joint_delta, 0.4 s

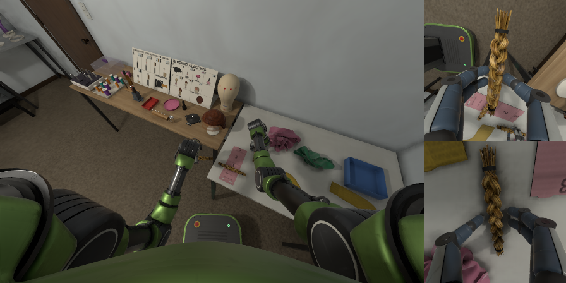R joints 1 28 56 -37 -98 -69, 598 -295 778, 0 0 -100, 39 92 0, 41, tips 0 -30 146, 12 29 147, -12 29 147. L joints -19 -5 117 -12 -74 -162, 471 111 886, 0 0 -100, 100 -1 0, 23, tips 0 21 145, 12 -19 146, -12 -19 146. Torso joints 652. Base. Camera 103 2 1644, 54 2 -84, 4 -100 0

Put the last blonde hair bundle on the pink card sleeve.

R500500500500500500483t500509500i500491500m500491500 L500500500500500500485t500490497i500510496m500510496 B500500500
